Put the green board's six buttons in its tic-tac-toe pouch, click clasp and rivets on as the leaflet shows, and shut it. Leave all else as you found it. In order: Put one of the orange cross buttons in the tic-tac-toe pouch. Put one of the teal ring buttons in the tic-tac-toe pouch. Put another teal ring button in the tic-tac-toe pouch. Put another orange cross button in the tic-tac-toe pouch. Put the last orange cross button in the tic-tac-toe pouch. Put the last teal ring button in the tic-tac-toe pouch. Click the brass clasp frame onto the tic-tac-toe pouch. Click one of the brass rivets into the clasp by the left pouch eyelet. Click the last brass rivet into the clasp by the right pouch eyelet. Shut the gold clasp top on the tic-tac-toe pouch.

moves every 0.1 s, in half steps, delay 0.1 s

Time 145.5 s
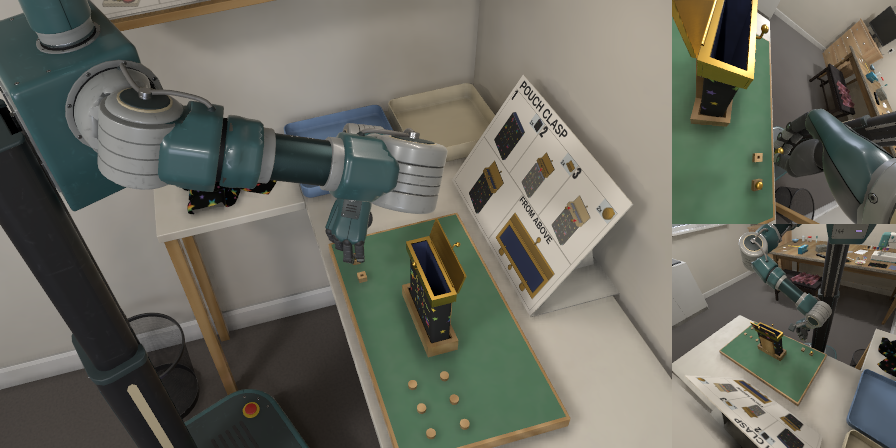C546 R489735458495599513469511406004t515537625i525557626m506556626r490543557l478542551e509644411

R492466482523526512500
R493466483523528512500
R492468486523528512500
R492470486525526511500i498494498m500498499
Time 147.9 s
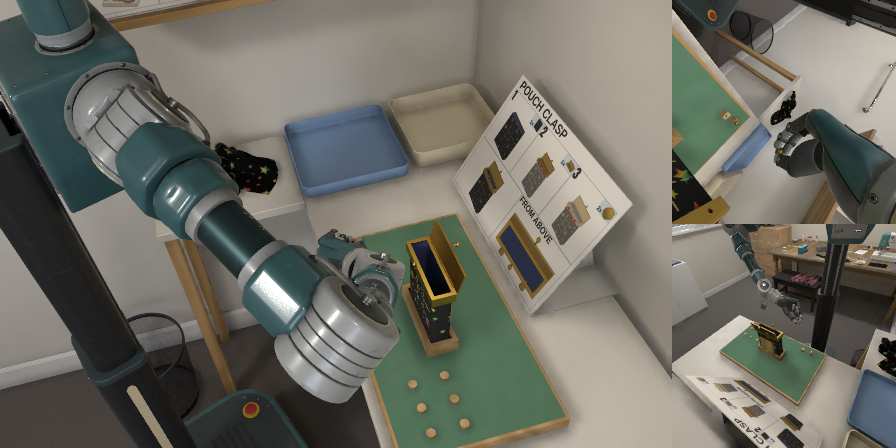C546 R488717445530534589407532519004t515537624i524556625m506556626r490543557l478542551e486634341

R502510495527526503500
R503510496525528504500
R507510496525528504500
R507510496525528504500
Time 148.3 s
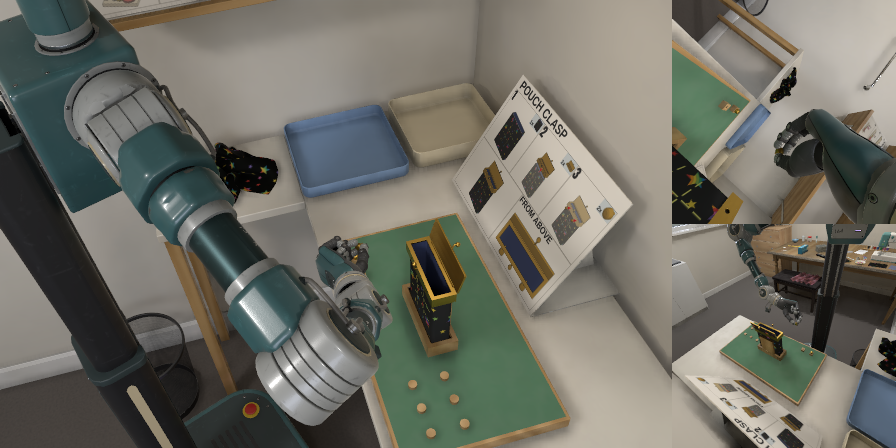C546 R490718444546519587412524541004t515537624i524556625m506556626r490543557l478542551e480640338

R508510498525530504500e473538497
R508510498525530504500t502509497
R510510497523530503500t501508497
R511510496523530503500
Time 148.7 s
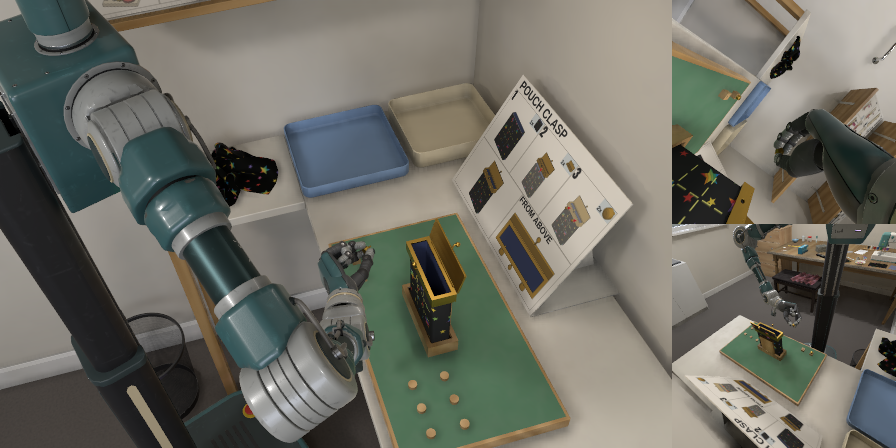C546 R493720443562506578422512561003t515538624i524556625m506556626r490543557l478542551e475648338

R511510496523530503500
R514510497522530506500
R514510497520530507500
R517506497520532507500
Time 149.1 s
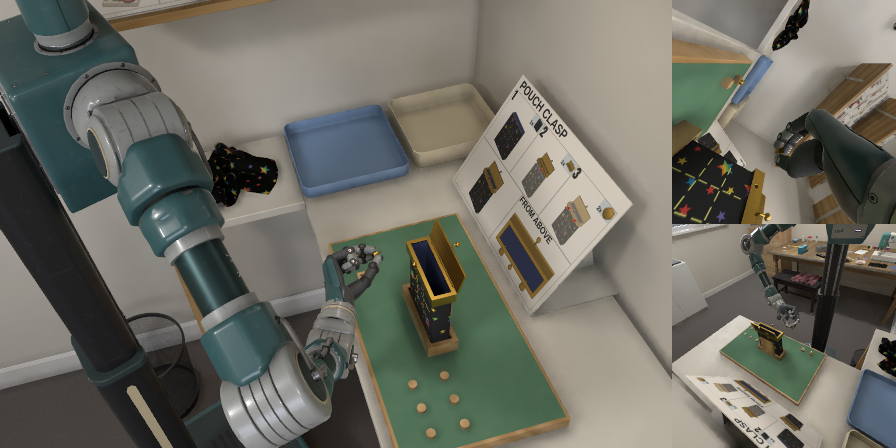C546 R497722441577498564436499577004t514537624i524556625m506556626r490543557l478542551e467657338

R517504497520532507500
R520502495517530506500
R521500493516528507500
R519496494513526507500
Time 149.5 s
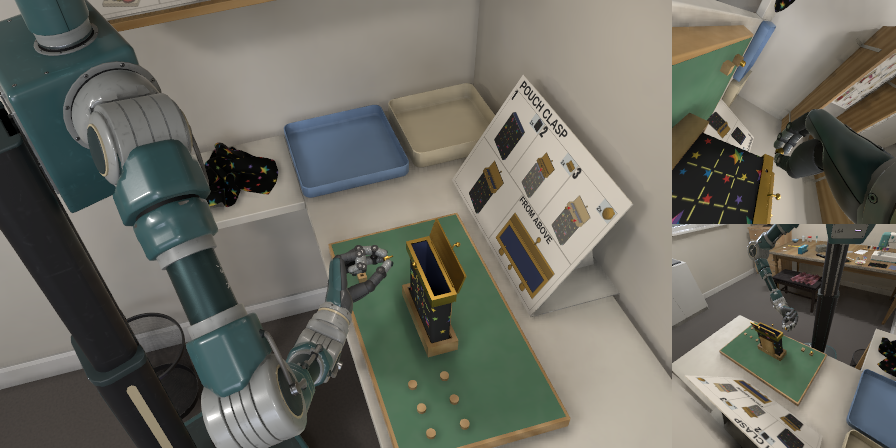C546 R501722439589495546454485588004t514537624i524556625m506556626r490543557l478542551e460666340

R517494497513522507500
R513494499510516506500
R510498497507514505500
R507498496504510503500t502507498
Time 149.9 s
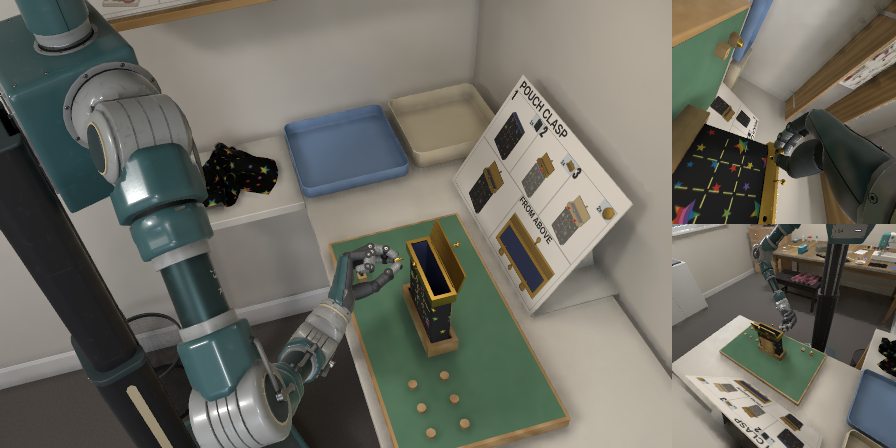C546 R505722438595496532468476592004t514537624i524556625m506556626r490543557l478542551e455670342

R504498500503506501500
hold
hold
hold
hold
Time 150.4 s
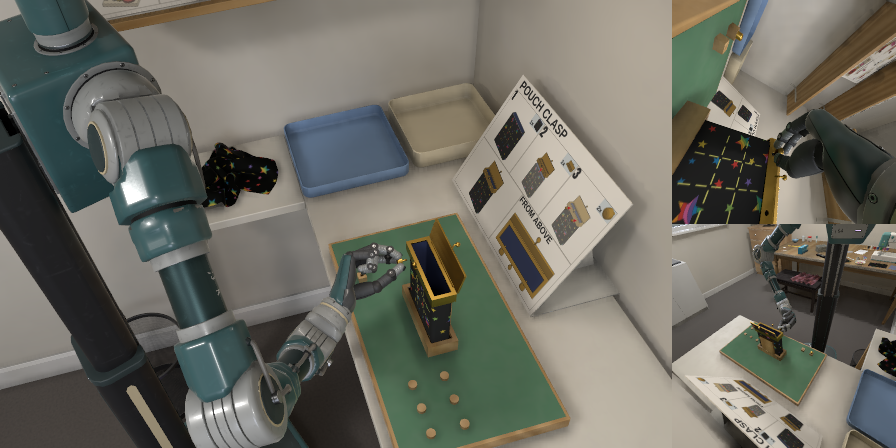C546 R506722437596496529471474592004t515537624i524556625m506556626r490543557l478542551e453671342

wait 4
R501500502
R502500503499498498500
R503500505501498497500
R502498503501498497500
R502498503501498497500
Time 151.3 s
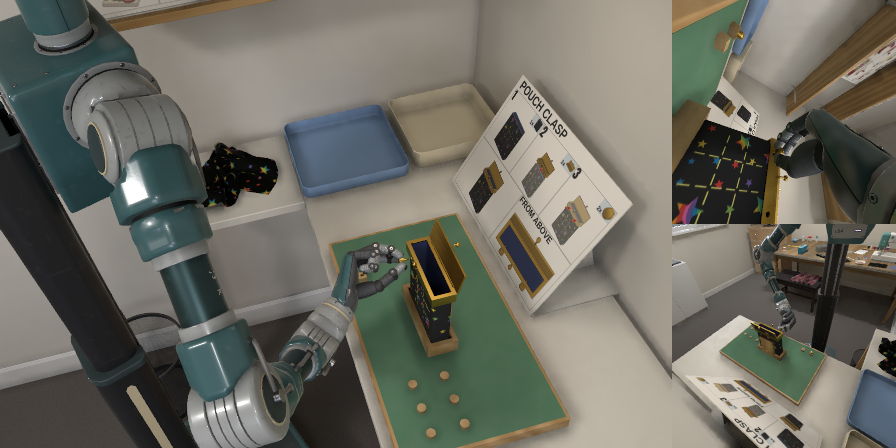C546 R507722438595495529470474592004t515537624i524556625m506556626r490543557l478542551e454671343

R504500503501498497500
hold
hold
hold
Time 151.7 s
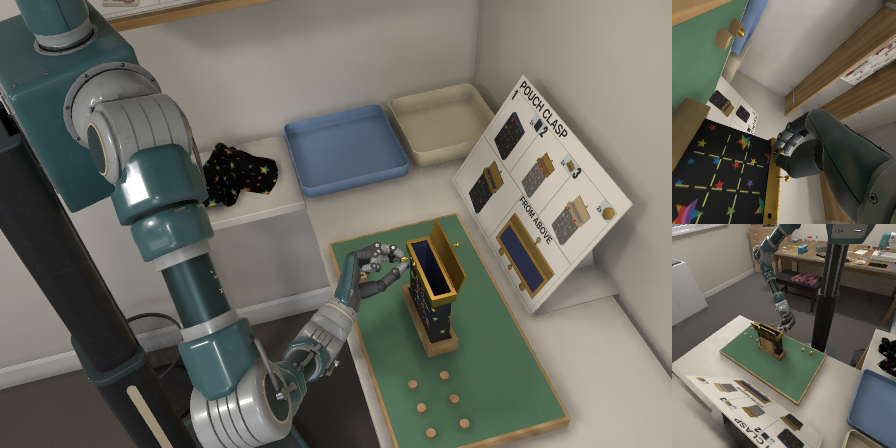C546 R508721438595494530469474592004t515537624i524556625m506556626r490543557l478542551e455671343

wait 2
R500500500
hold
R503500501
hold
R502500503
R501500502
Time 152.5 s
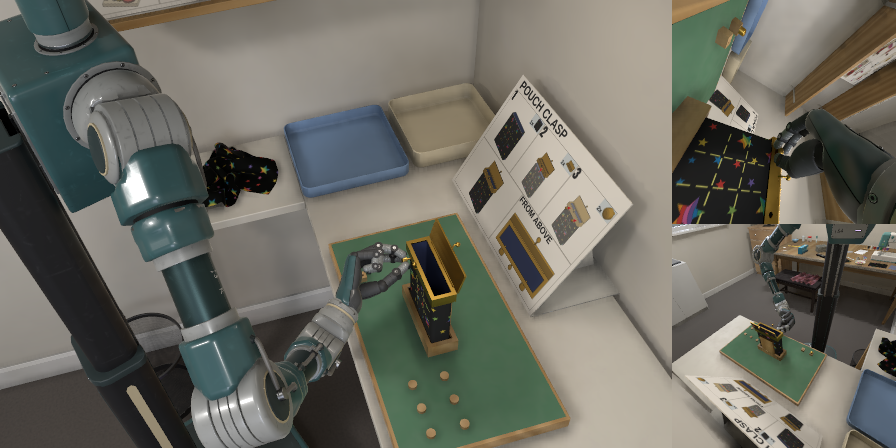C546 R509722438595494530469474592004t515537624i524556625m506556626r490543557l478542551e455671344

R501498502
R503498501
Re512496500
R504500503
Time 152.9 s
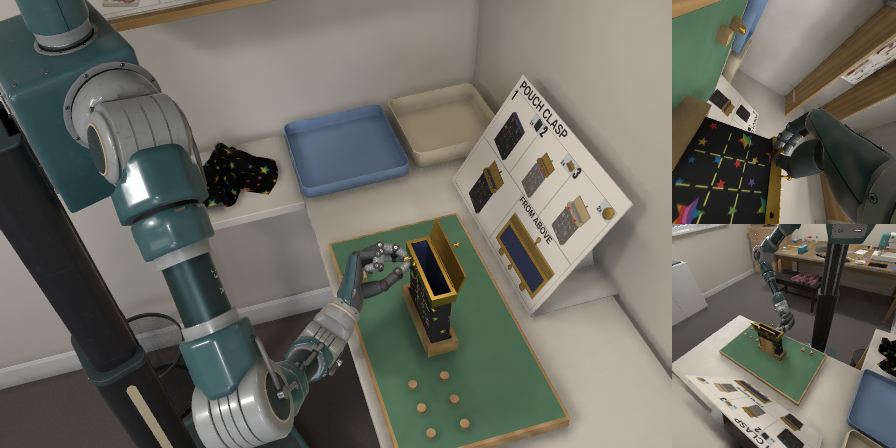C546 R509722438595494530469474592004t515537624i524556625m506556626r490543557l478542551e455671344

hold
R502500503
hold
hold
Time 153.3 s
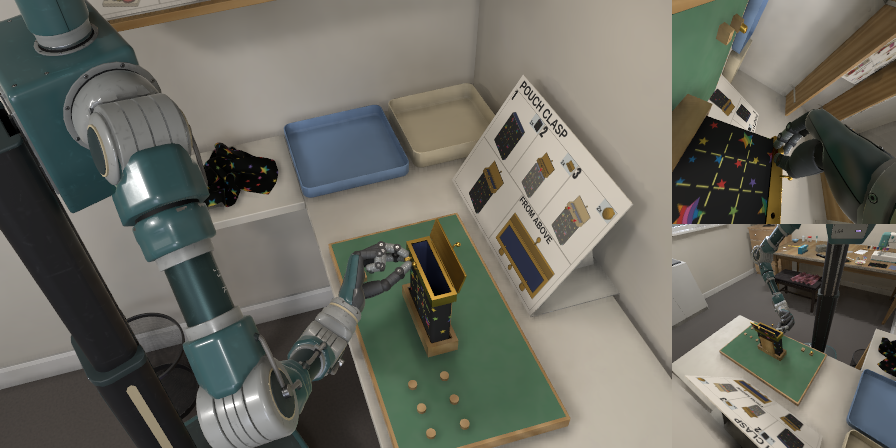C546 R510722438595494530469474592004t515537624i524556625m506556626r490543557l478542551e457671344

Rt502509497i498493497
R501498502t502507498i498494498
R502498503t502508498
R504500503t502510497i498493497
Rt502511497i498492497m500497499r500500499
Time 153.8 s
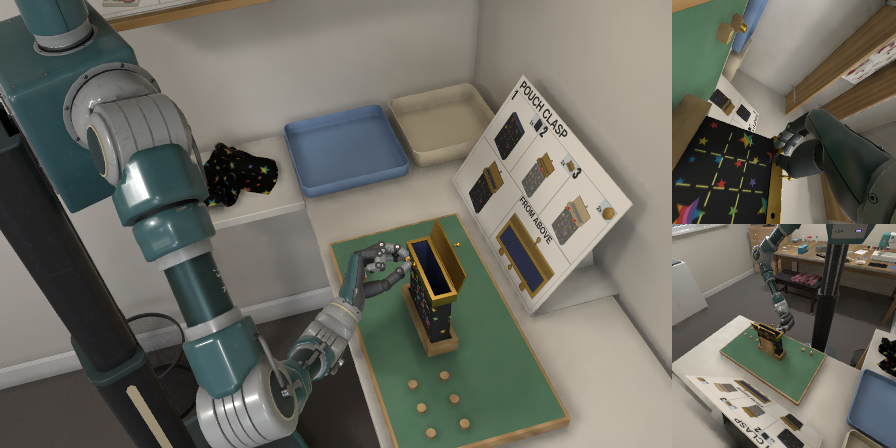C546 R510722438595494530469474592004t515537624i524556626m506556626r490543557l478542551e457671344

R505498504
R506498503
hold
hold
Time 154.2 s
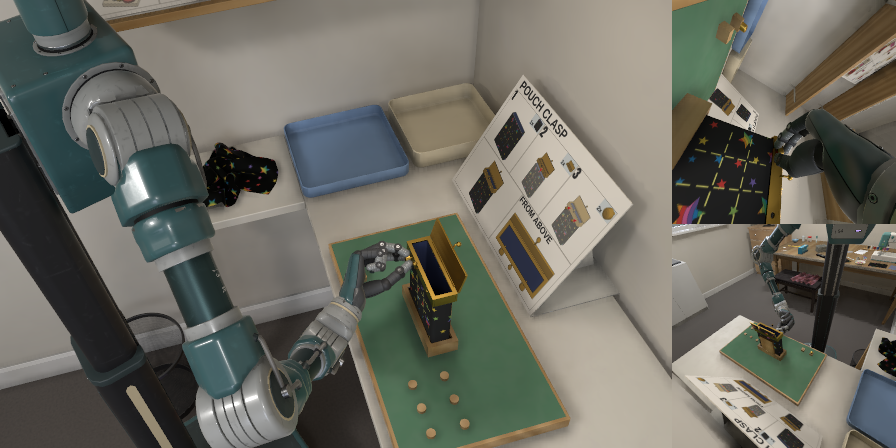C546 R510722438595494530469474592003t515538624i524556625m506556626r490543556l478542551e457671344

hold
Rt501505499i499496499m500498500
R504500503t501500500i500499500m500499500
Rt500499500i500501500m500501500
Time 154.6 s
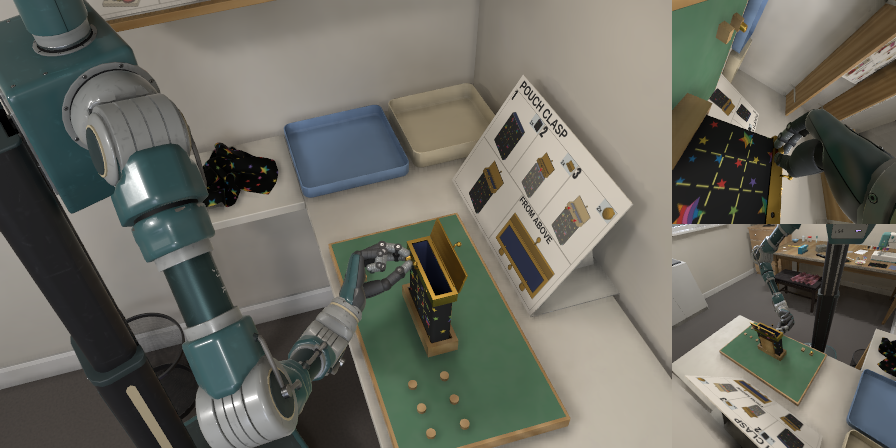C546 R510722438595494530469474592004t515538624i524557626m506556626r490543556l478542551e457671344

R501500502t500498500i500501500m500502500
Rt500497500i500502499m500503499
R498500501t500496500i500502499m500503499
R496500500t500491500i500507499m500507499r500500503l501498502
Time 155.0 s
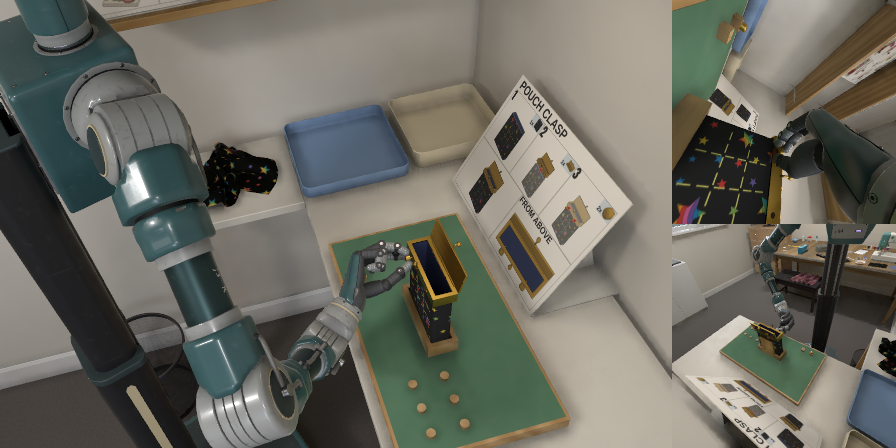C546 R510722438595494530469474592007t514537624i524559625m506559626r490543556l478542551e457671344

R494500501t501490500i499505500r500499504l501498503
R491500500m500503500r500497504l500498506
R488500500t500498500r500499505
R487500498t500501500
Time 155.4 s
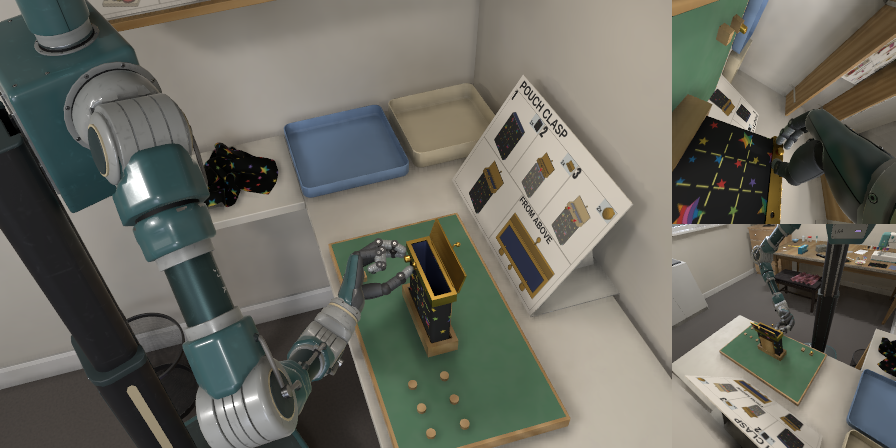C546 R509722438595494530469474592022t515527624i523565625m506565625r490540560l478539556e456671344

R487500498r500500504l501500502
R488498500r500500502
R491498500r500500502l501500502
Rl500500501
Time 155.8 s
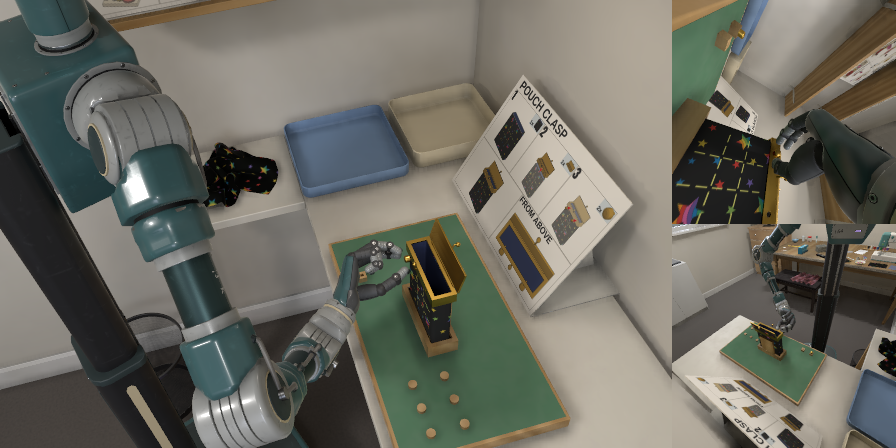C546 R507722438595494530469474592021t515529624i523565625m506565625r490540565l479539559e455671343

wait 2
R496500500
R492498502
R490498506
R492496509
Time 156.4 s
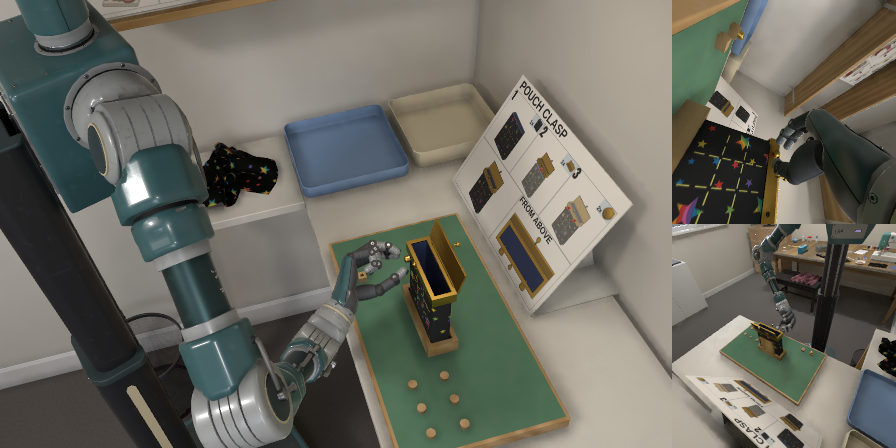C546 R507722437595494530469474592021t515529624i523565625m506565625r490541566l479539559e455671343

R492496511
R495496512
R495496512
R495494512
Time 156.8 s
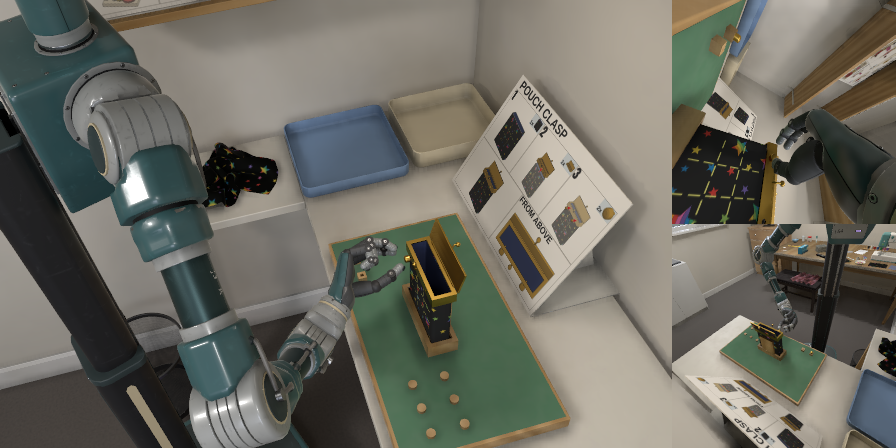C546 R505721439595494530469474592021t515529624i523565625m506565625r490541566l479539559e454672343

R495494512
R497496511
R498498508
R498498505
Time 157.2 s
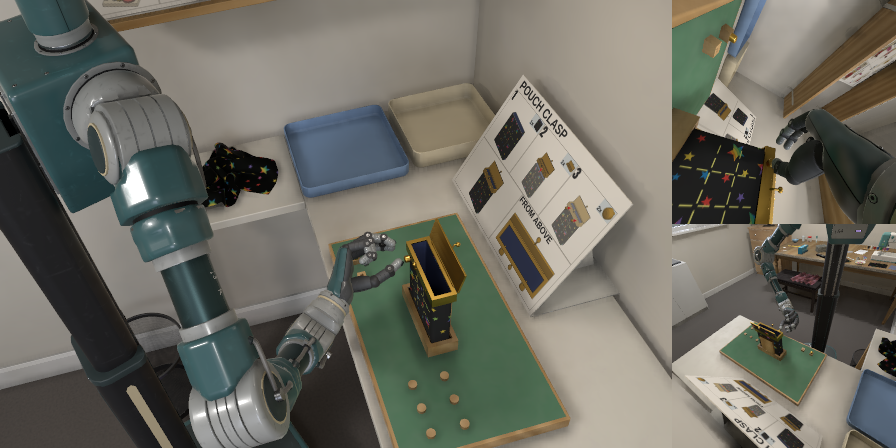C546 R505720441595494530469474592021t515529624i523565625m506565625r490541566l479539559e454672344

hold
R501500502
R502500503
R502500503
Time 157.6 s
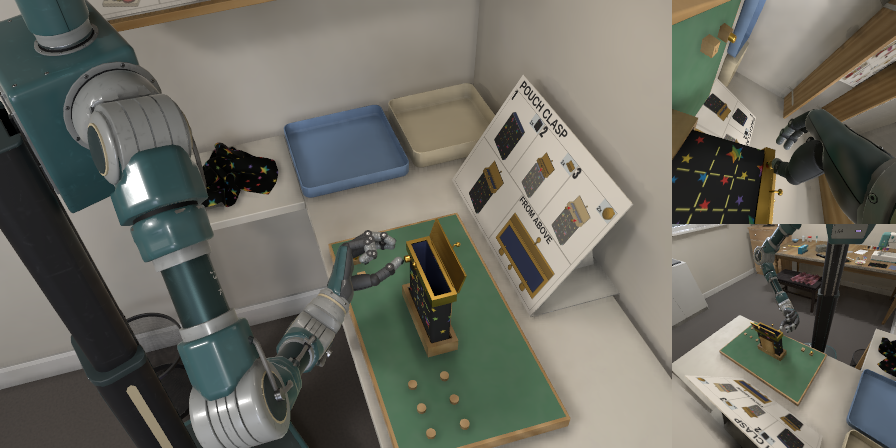C546 R505720442595494530469474592021t515529624i523565625m506565625r490541566l479539559e454673344

R502500503
R503500501
R503498501
hold
